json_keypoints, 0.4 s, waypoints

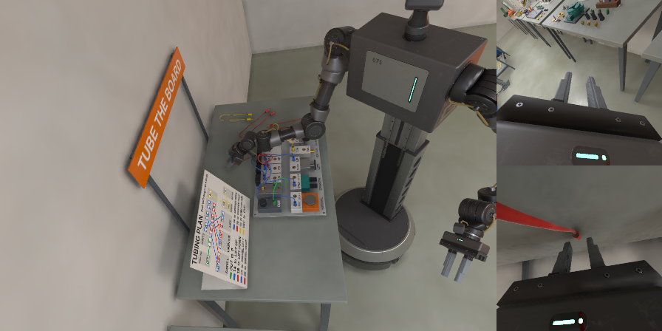R 563 -560 894, 50 -45 -74, 67 74 0, 29. L 449 467 1086, 86 24 -45, -8 -81 -59, 28. Base. Camera 978 402 2083, -31 -56 -77, -74 65 -18
{"right": {"points": [503.8, -505.7, 982.8, 547.0, -578.0, 893.9, 579.5, -542.1, 893.7]}, "left": {"points": [345.3, 438.4, 1139.9, 446.7, 447.3, 1071.9, 450.7, 486.5, 1100.2]}, "base": [0.0, 0.0, 0.000]}

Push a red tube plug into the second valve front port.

{"right": {"points": [503.4, -506.6, 968.9, 545.7, -576.9, 878.1, 577.9, -540.7, 878.0]}, "left": {"points": [345.5, 438.2, 1140.1, 446.9, 447.1, 1072.1, 450.9, 486.2, 1100.5]}, "base": [-0.1, 0.0, 0.000]}
